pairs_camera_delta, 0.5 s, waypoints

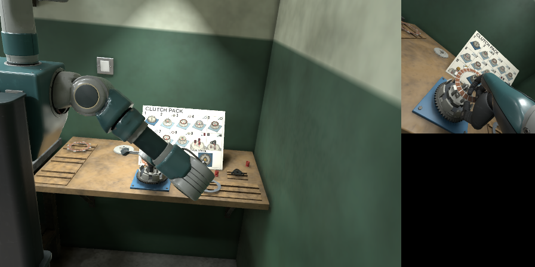R -206 142 1345, -8 74 67, 3 -67 74, 7, tips 18 31 107, 19 61 109, 7 44 63, -10 42 56, -22 42 51. Base. Camera 757, 9 -92 -38

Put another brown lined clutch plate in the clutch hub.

position x=-6 y=+26 z=+12 rotation rx=+0.3 ry=-5.4 rz=+6.0 grip=-7 thumb thumb_x=+1 thumb_y=+10 thumb_z=-5 index index_x=+1 index_y=-10 index_z=-5 middle middle_x=+0 middle_y=+0 middle_z=+0 ring ring_x=+0 ring_y=+0 ring_z=+0 little little_x=+1 little_y=+0 little_z=+0 | base forward=+0 left=+0 turn_left=+0.0
